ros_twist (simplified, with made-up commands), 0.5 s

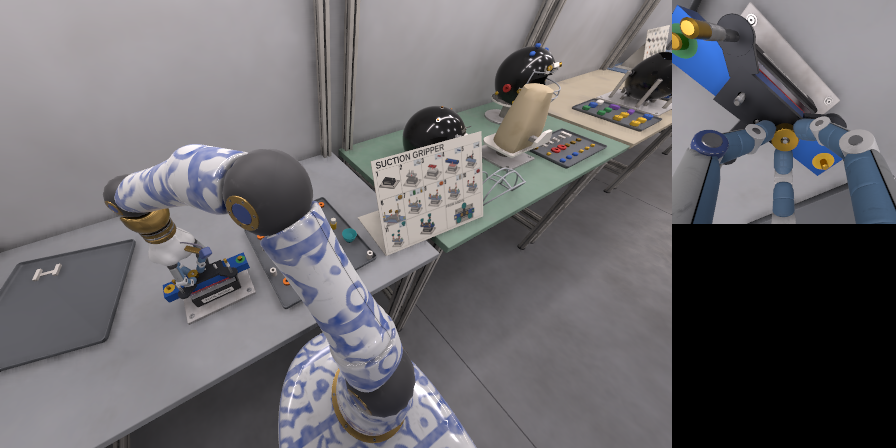R 480 253 119, 0 0 -100, -25 97 0, 19, tips 0 -17 147, 16 9 146, -14 8 146. Base. Head -30 47. Camera 9 111 657, 59 -34 -73, -50 -87 0

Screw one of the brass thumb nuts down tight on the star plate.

twist: {linear: {x: 0.000, y: 0.000, z: -0.001}, angular: {x: 0.01, y: 0.01, z: 0.60}}
gripper: {position: 0.026}
thumb: {thumb_x: 0.000, thumb_y: -0.020, thumb_z: 0.006}
index: {index_x: 0.021, index_y: 0.009, index_z: 0.007}
middle: {middle_x: -0.020, middle_y: 0.012, middle_z: 0.007}
cmd_vel: {linear: {x: 0.000, y: 0.000}, angular: {z: 0.000}}
head: {pan: 0.00, tilt: 0.00}
